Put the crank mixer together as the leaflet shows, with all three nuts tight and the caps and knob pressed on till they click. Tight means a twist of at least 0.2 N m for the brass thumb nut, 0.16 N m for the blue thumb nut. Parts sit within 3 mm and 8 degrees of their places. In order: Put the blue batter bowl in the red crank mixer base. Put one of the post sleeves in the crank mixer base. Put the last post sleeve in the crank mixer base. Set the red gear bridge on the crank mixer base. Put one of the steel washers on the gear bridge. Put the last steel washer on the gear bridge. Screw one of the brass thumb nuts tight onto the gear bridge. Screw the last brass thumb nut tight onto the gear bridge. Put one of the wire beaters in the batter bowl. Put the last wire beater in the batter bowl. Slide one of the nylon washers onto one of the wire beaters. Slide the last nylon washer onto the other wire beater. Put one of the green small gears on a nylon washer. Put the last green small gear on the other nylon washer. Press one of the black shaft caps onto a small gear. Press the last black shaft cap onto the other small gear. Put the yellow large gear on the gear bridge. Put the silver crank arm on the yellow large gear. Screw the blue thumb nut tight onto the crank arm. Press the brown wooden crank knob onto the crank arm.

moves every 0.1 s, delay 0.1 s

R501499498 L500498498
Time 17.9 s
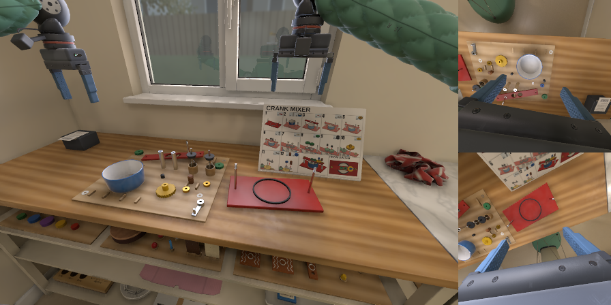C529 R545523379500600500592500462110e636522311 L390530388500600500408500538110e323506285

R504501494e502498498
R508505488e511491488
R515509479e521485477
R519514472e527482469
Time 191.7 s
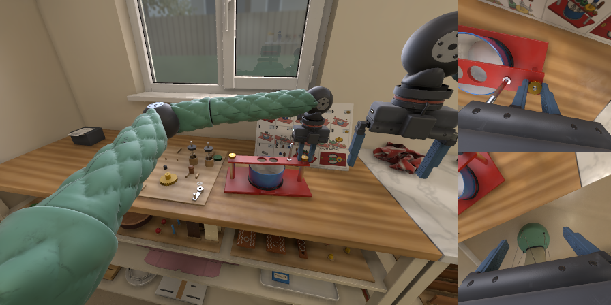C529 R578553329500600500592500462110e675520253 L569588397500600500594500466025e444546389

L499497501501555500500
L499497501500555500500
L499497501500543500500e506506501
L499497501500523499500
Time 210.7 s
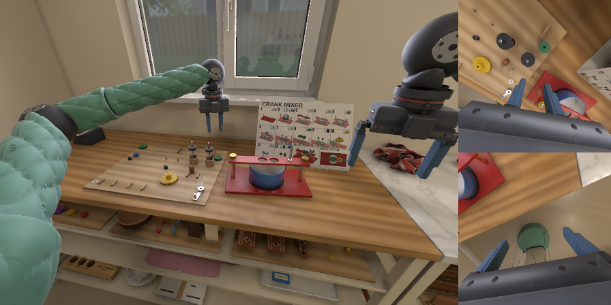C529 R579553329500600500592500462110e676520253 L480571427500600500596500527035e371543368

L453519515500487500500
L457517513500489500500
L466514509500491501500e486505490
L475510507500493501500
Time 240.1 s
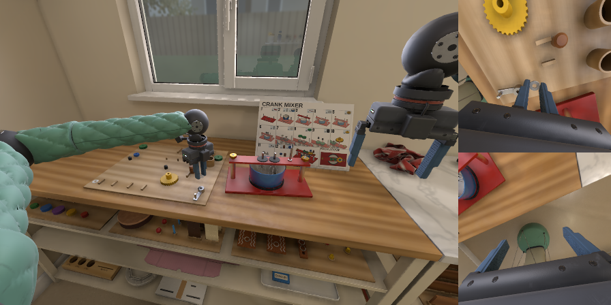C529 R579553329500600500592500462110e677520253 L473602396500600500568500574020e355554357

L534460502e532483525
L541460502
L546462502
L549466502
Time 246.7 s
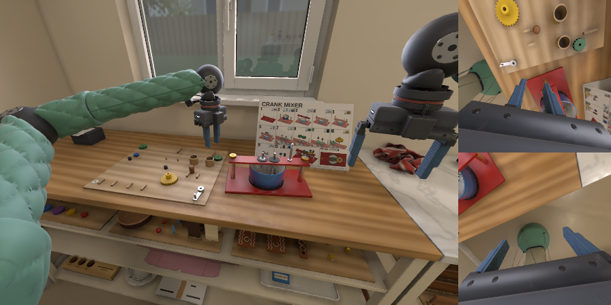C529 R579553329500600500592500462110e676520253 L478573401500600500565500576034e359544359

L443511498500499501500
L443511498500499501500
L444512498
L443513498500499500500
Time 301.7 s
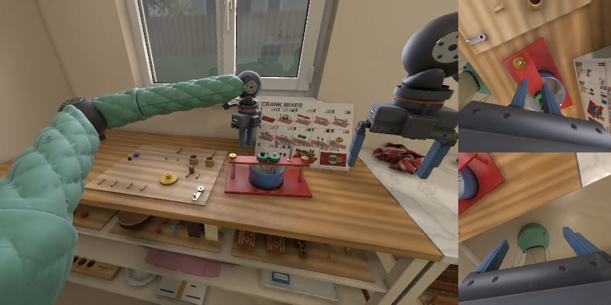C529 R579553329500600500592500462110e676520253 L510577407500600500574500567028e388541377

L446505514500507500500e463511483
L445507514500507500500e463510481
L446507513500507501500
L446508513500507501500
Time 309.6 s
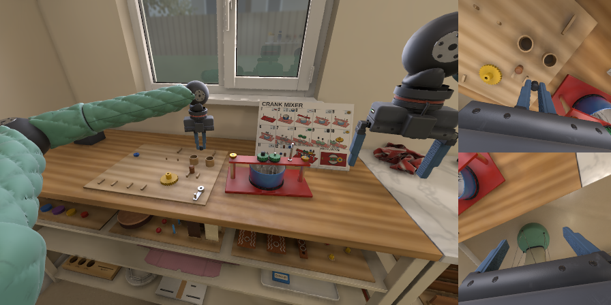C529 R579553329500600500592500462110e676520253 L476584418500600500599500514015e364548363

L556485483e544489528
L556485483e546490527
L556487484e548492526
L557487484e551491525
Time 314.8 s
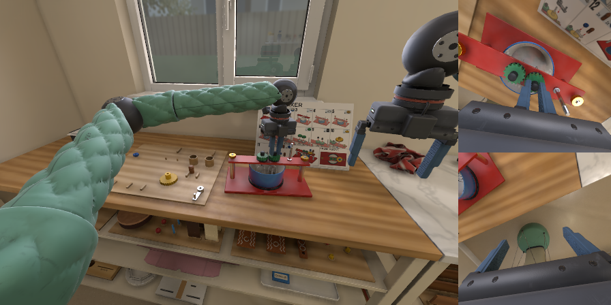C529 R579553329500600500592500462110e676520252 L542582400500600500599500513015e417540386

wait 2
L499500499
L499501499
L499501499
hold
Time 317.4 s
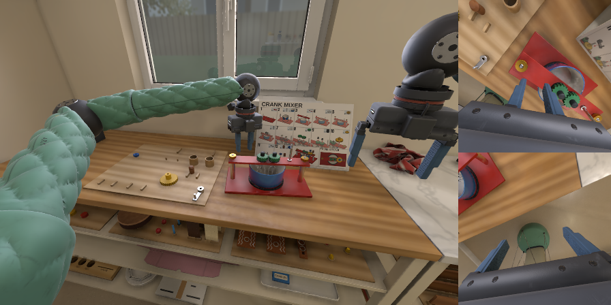C529 R579553329500600500592500462110e676520253 L507579400500600500594500535034e384541375

L443508499500489500500e454511476
L444509499500489501500e457510475
L442510499500489501500
L443511500500489501500
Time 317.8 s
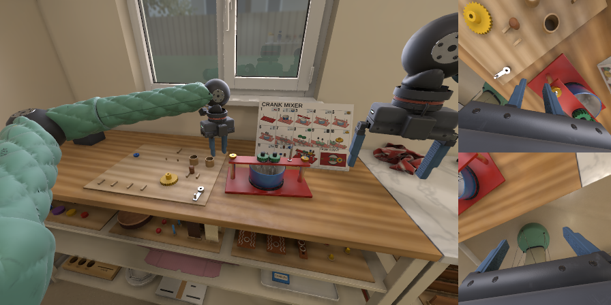C529 R579553329500600500592500462110e676520253 L483583401500600500587500550034e364545363

L444512499500489500500
L444514499500489500500
L445515499500490500500
L446517499500490501500e466510466
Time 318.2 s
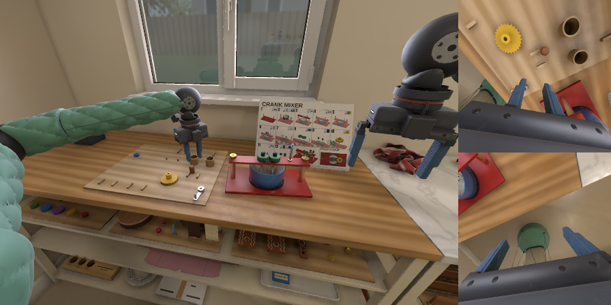C529 R579553329500600500592500462110e677520253 L460590401501600500578500563034e346551349

L450517499500490501500e472509469
L457518499500491501500e477509473
L465519499500493500500e483508478
L477516499500496500500
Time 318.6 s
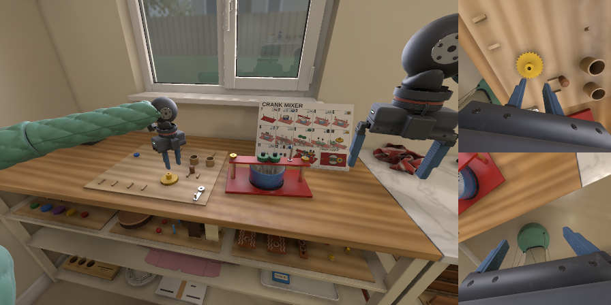C529 R579553330500600500592500462110e677520253 L442598402500600500570500572034e335555336

L485513499500497500500
L494506499
hold
hold
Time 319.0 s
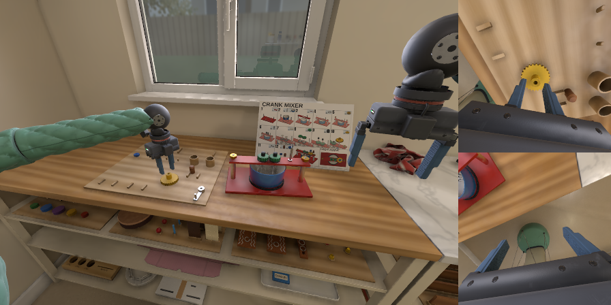C529 R579553330500600500592500462110e677520253 L438602402500600500568500574034e333556333

hold
hold
L501498498
L502498498
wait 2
L501498499
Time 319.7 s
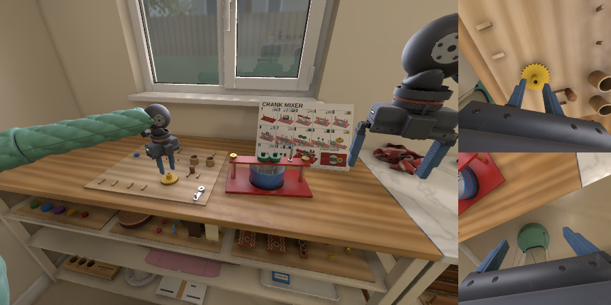C529 R579553330500600500592500462110e677520253 L438602402500600500568500574034e333556333

hold
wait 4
L500504500
L500511500
L500515500
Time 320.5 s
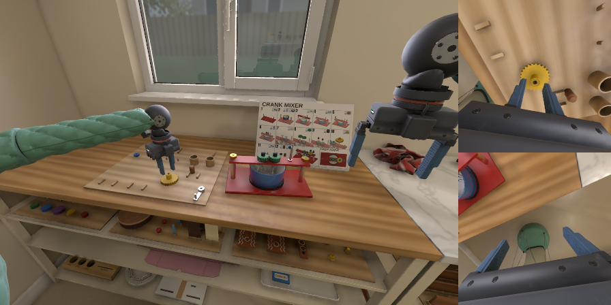C529 R579553330500600500592500462110e677520253 L438604402500600499568500574034e333556333

L501514499
L501511499
L501507499
hold
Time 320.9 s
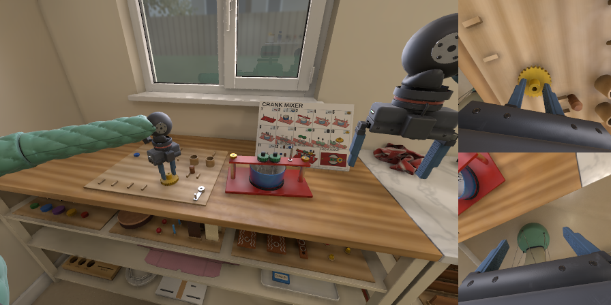C529 R579553330500600500592500462110e677520253 L439609402500600499568500574034e333557333

hold
hold
L500499499500500501483
hold
hold
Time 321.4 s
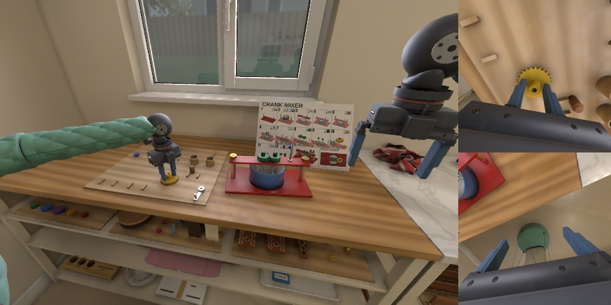C529 R579553330500600500592500462110e677520253 L439610402500600499568501574022e333557333

hold
L500495498
L500488498501499500494
L501484499
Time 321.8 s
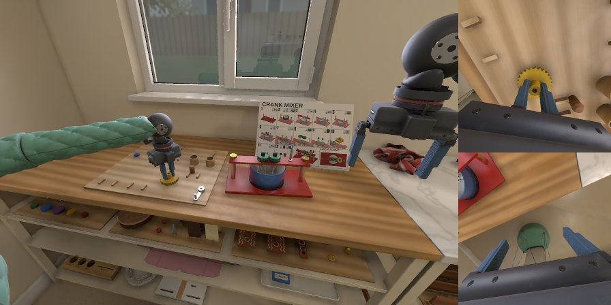C529 R579553330500600500592500462110e677520253 L438608402500600500567501574021e333557333

L501482499500500500500
L501486499
hold
L500497499
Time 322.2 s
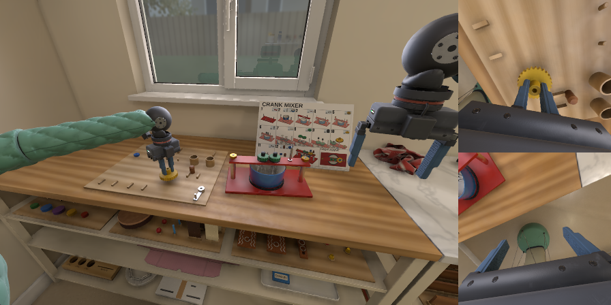C529 R579553330500600500592500462110e677520253 L439603402500600500567501574021e333556334

hold
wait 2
L508491498
L517484498
L528479497
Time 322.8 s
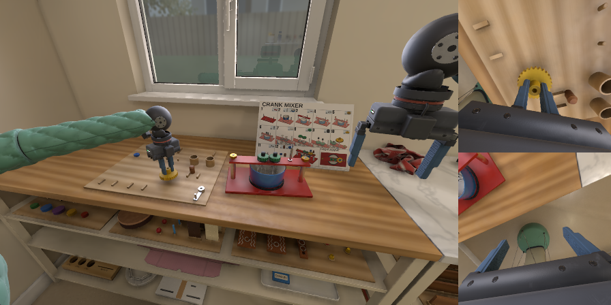C529 R579553330500600500592500462110e677520253 L440602402500600500567500574021e335556336

L537477497e523489529
L545475496500499500500
L550473496
L553474495
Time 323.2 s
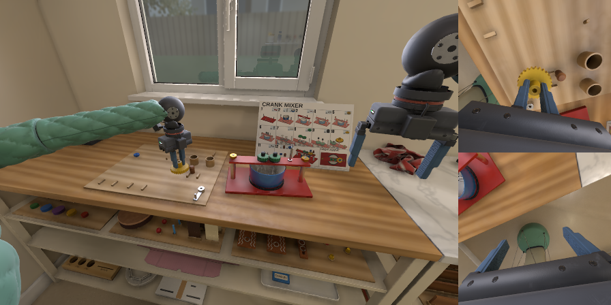C529 R579553329500600500592500462110e677520253 L456593401499600500567501574021e345551348

L555473496
L554475495500499499500e543484536
L555476496
L554476495
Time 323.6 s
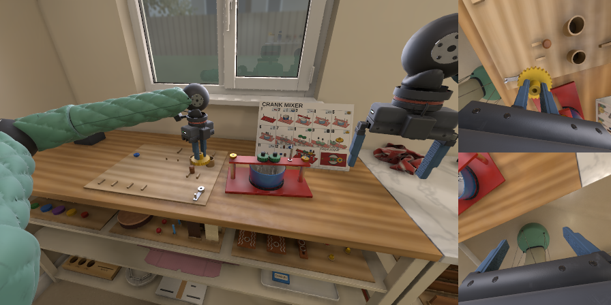C529 R579553329500600500592500462110e676520253 L478583399500600499566501575021e361545361

L555478495500499500500
L555478496e552485530
L556478496e554484528
L555479495501499500500e554485525
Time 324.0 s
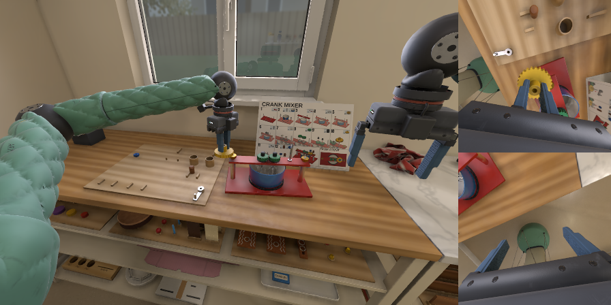C529 R579553329500600500592500462110e676520253 L500574398500600499565501576021e381538373

L556480495e555486523
L556481495e556486520
L555482495e557489518
L556483495500499499500e558491516
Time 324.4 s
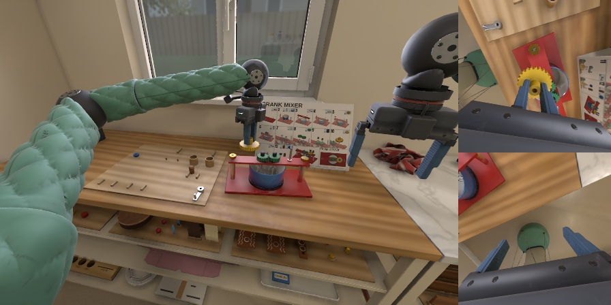C529 R579553329500600500592500462110e676520253 L523567396499600500565501576021e403532381

L556485496e558490513
L556487496e559492511
L554489496501499500500e559494509
L548493496e551496506
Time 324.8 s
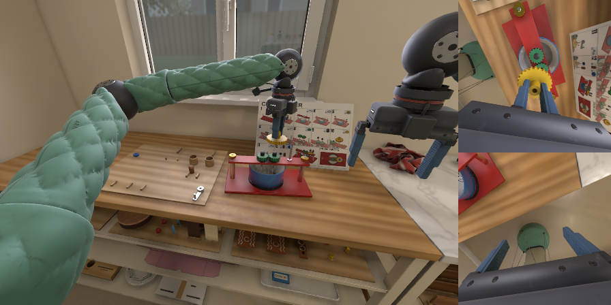C529 R579553329500600500592500462110e676520253 L546561394500600499564501577021e425527384

L539496496e543499504
L528499497e533502503
L518500499e523502502
L508500499
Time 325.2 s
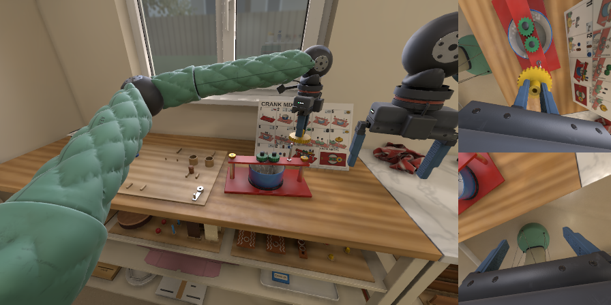C529 R579553329500600500592500462110e675520253 L561561393499600500563501577021e437526385

L502499499
hold
hold
hold
hold
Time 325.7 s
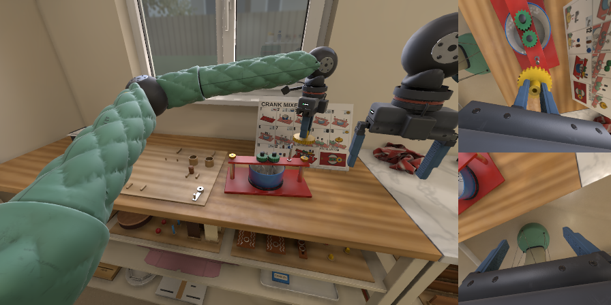C529 R579553329500600500592500462110e675520253 L563561393500600500563500577021e438526385

L497499500
hold
hold
hold
hold
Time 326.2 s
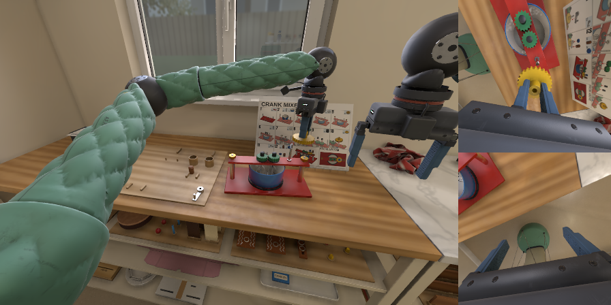C529 R579553329500600500592500462110e675520253 L563561393500600500563500577021e438526385

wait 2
L492501504
L486504509500499499500
L483506511
L483506511
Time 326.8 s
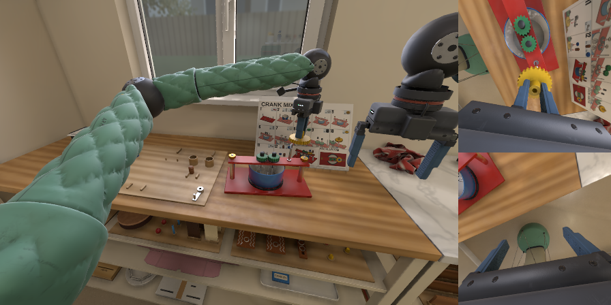C529 R578553329500600500592500462110e675520253 L559563396500600500563500578021e434528385

L488508507
L494508503
L497505500
hold
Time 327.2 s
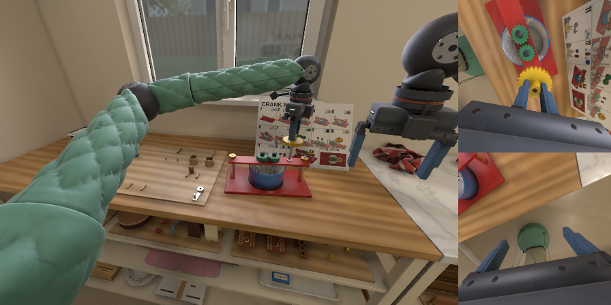C529 R579553329500600500592500462110e676520252 L556567398500600500563500578021e431530386

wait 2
L499500500
L499502500
L499503499
L499503499
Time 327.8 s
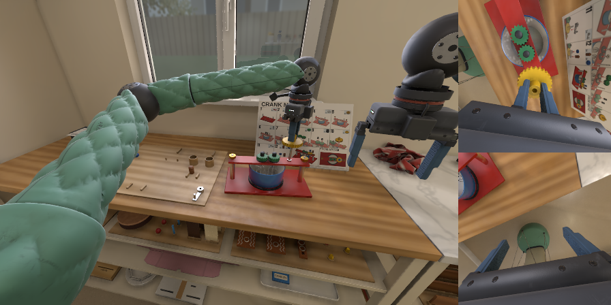C529 R579553329500600500592500462110e676520252 L556568398500600500563500578021e431531386

L499505499e504503501
L499506500
L499507499
L498507499
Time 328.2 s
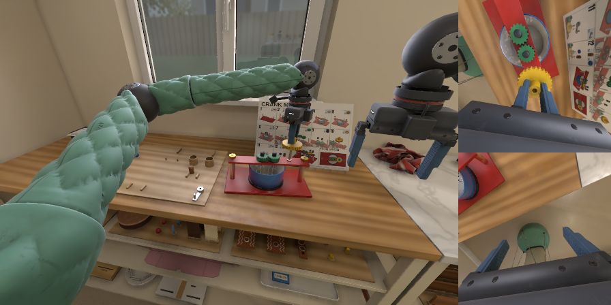C529 R579553329500600500592500462110e676520252 L556570398500600500563500578021e431531386

L498505499
hold
hold
hold
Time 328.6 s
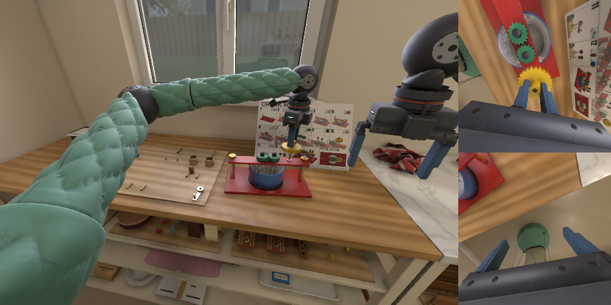C529 R579553329500600500592500462110e676520252 L556573398500600500563500578021e430532386

L499504500
L499511500
L499516499
L499515499
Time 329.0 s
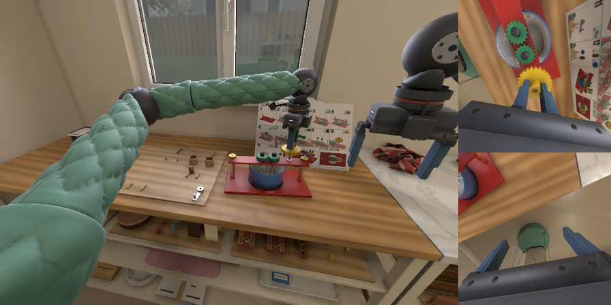C529 R579553329500600500592500462110e676520253 L556577398500600500563500578021e430535387

L499515499
L499513499
L498511499e503506501
L498506499e504504501
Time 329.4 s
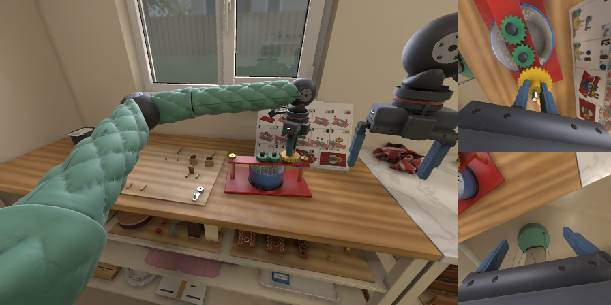C529 R579553329500600500592500462110e676520252 L556583398500600500563500578021e430537387

L499501500
hold
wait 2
L499499499500500500515
L499499499500500500509
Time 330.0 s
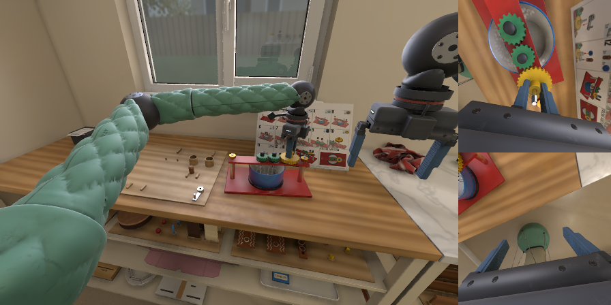C529 R579553329500600500592500462110e676520252 L556584398500600500563500578021e430537387

hold
hold
hold
hold
L498489500500500500504
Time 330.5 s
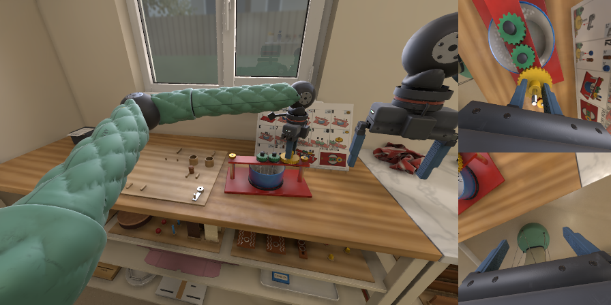C529 R579553329500600500592500462110e676520252 L556584398500600500563500578030e430538387

L498479500
L497470499500501500500
L495467498
L488466497500503500500e495488497
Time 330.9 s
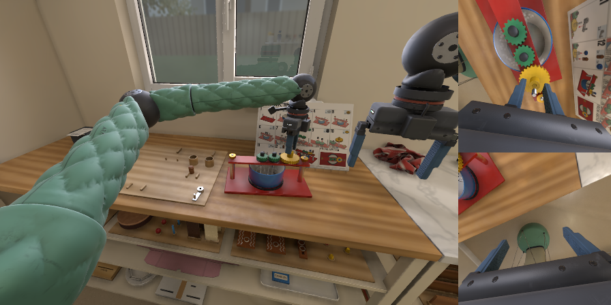C529 R579553329500600500592500462110e676520252 L555575398500600500563500577034e430533386

L479470495500506500500e487489496
L467480494500509500500e475497496
L458491492500511500500e466506496
L452504491500512500500e459513495
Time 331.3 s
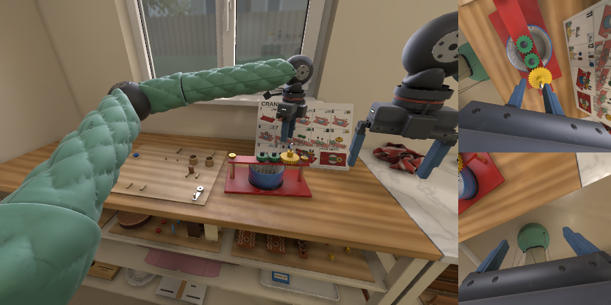C529 R579553329500600500592500462110e675520253 L545565397500600500570500571034e419530384

L449513490500514500500e455516493
L448520490500515500500e452520491
L450523490499514500500e454520489
L451526490499513500500
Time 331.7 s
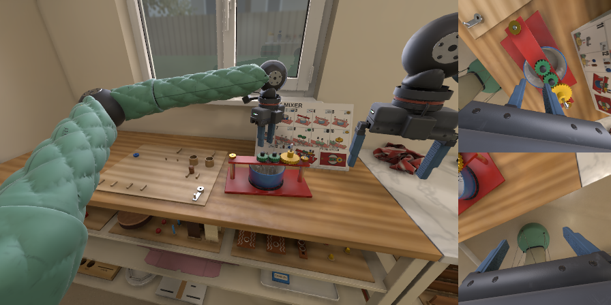C529 R579553329500600500592500462110e676520253 L526572393501600500583499556034e399537380

L451527490500514500500
L451528490500514500500
L452528490500513501500
L452529490500513501500e458518479
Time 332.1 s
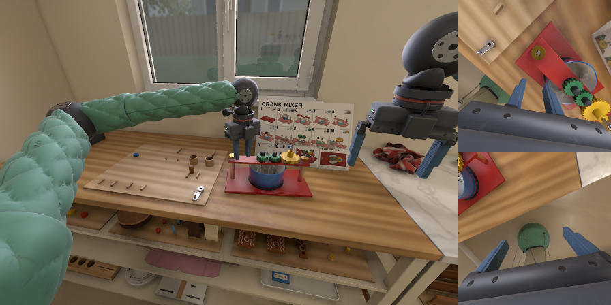C529 R579553329500600500592500462110e676520253 L505583390501600500592499539034e379545373

L454528490500513500500e460517477
L454528490500513500500e458517474
L455527490500513500500e461516473
L460522491500511500500
